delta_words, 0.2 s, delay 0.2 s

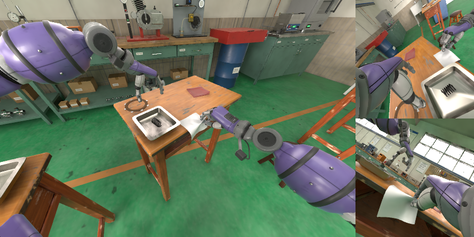R 110 341 366, -46 70 54, -46 -71 53, 0, tips 15 45 124, 17 59 123, 6 44 69, -10 40 61. L -109 245 419, 1 100 1, -77 1 -64, 55, tips 15 0 124, 21 -96 125, 6 -44 74, -10 -41 66. Head 25 42. Camera 1097, 0 66 75, 100 0 0

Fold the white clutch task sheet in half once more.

R right 11 up 17 near 11 tipaway 1 tipleft 1t504531482i504474487m500500495r500501495 L right 0 close 1t500500500i500500500m500500500r500500500 E501500
